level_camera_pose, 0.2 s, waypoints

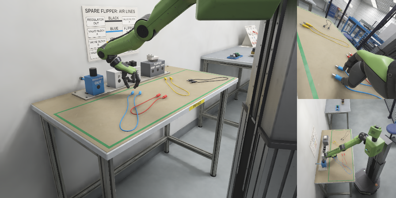R -93 346 1061, 10 99 0, 98 -10 -16, 22, tips 15 28 124, 24 65 126, 6 65 125, -10 40 66. Base. Camera 1245, 0 37 93, 100 1 0
R477586515510599500598490484022t500500500i500500500m500500500r500500500 B500500500

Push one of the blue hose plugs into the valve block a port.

R476587513512599500597488481022i501499500r500500501
